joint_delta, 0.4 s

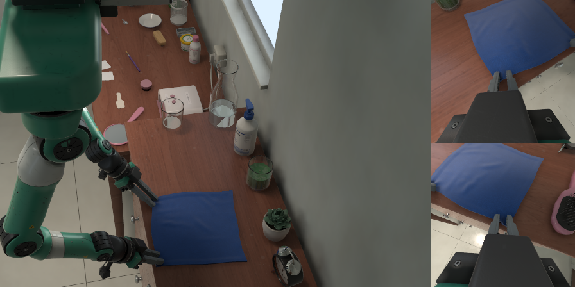R joints -20 -31 85 7 -12 -8, 190 -124 967, 62 25 -75, 38 -93 0, 15. L joints -57 -27 84 -50 -30 74, 188 83 967, 62 -24 -75, -37 -93 0, 15. Torso joints 596. Base. Camera 141 -1002 2420, 14 66 -74, 99 -14 7

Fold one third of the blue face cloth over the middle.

R378500504166472914492 L446508496497460540492 T499 B500500500
